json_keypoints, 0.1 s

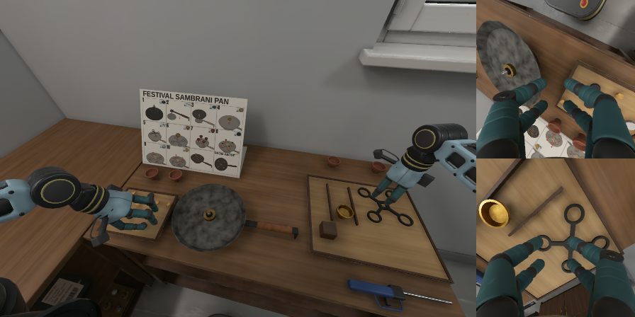R 559 -363 92, -1 0 -100, 78 -62 -1, 33, tips 19 -25 130, 19 25 131, -19 25 131, -19 -25 131. L 324 313 106, 26 -38 -89, -31 84 -45, 23, tips 19 19 131, 19 -20 131, -19 -19 131, -19 20 131. Base. Head 12 45. Camera 132 17 586, 69 15 -71, 21 -98 0
{"right": {"points": [559.8, -363.4, 212.1, 538.2, -346.7, 92.3, 579.8, -379.9, 92.0], "thumb": [18.8, -24.6, 130.5], "index": [18.6, 24.8, 130.8], "middle": [-18.6, 24.7, 130.9], "ring": [-18.6, -24.7, 130.8]}, "left": {"points": [292.7, 358.1, 213.0, 317.7, 330.9, 96.8, 331.0, 294.9, 116.0], "thumb": [18.7, 19.3, 131.0], "index": [18.6, -19.7, 131.3], "middle": [-18.6, -19.5, 131.0], "ring": [-18.6, 19.6, 131.3]}, "base": [0.0, 0.0, 0.000], "head": [0.210, 0.784]}

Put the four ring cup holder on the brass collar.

{"right": {"points": [570.1, -396.3, 194.4, 549.6, -379.8, 74.3, 591.1, -414.1, 74.6], "index": [18.6, 24.9, 130.8], "middle": [-18.6, 24.6, 131.0], "ring": [-18.6, -24.9, 130.7]}, "left": {"points": [292.8, 358.5, 213.0, 317.6, 331.3, 96.7, 331.0, 295.0, 116.1], "thumb": [18.7, 18.9, 130.8], "index": [18.6, -19.6, 131.4], "middle": [-18.6, -20.3, 130.8], "ring": [-18.6, 19.9, 131.4]}, "base": [0.0, 0.1, 0.000]}
